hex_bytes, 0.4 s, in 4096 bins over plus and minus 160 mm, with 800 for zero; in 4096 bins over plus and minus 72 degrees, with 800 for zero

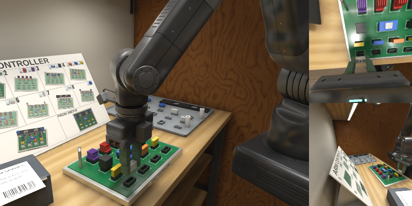R -43 303 447, 0 100 0, 53 0 85, 29. Base. Camera 375, 1 32 95, 100 -4 0

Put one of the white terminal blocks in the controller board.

80980E8268048027FCFF5800800800
